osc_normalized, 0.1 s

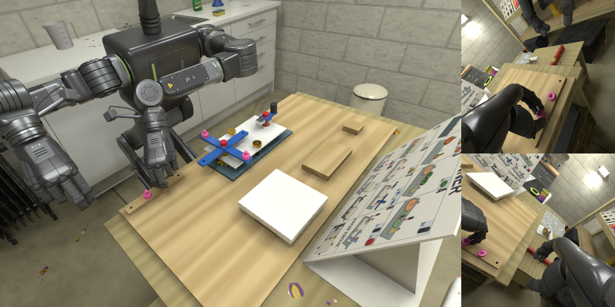R 390 -453 139, 0 0 -100, 100 0 0, 40, tips 15 19 124, 24 74 126, 6 74 125, -9 40 66, -22 39 59. L 390 -277 46, 0 0 -100, -82 57 0, 12, tips 15 -33 123, 23 -61 125, 5 -60 125, -10 -40 60, -21 -40 54. Base. Camera 879 -467 519, -57 52 -64, 72 69 -8

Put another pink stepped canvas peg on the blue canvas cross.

[0.000, 0.000, 0.000, 0.000, 0.000, 0.000, 0.16, 0.000, 0.000, 0.000, 0.000, 0.000, 0.000, 0.000, 0.000, 0.000, 0.000, 0.000, 0.000, 0.000, 0.000, 0.000, 0.001, -0.001, 0.028, 0.000, 0.000, 0.000, 1.00, -0.006, 0.019, 0.007, 0.000, -0.012, 0.000, 0.000, -0.006, 0.000, 0.000, 0.000, 0.000, 0.000, 0.000, 0.000, 0.000, 0.000, 0.000]
